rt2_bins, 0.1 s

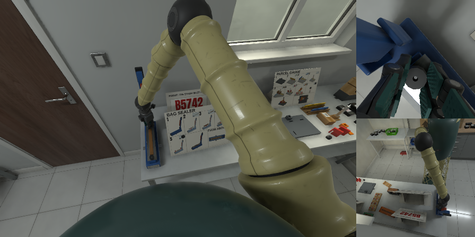R 739 108 108, 13 1 -99, -82 -57 -11, 23. Base. Head -8 49. Camera 128 -10 849, 65 -9 -76, -13 -99 0

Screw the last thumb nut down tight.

0 128 128 128 133 129 86 213 128 128 128 128 128
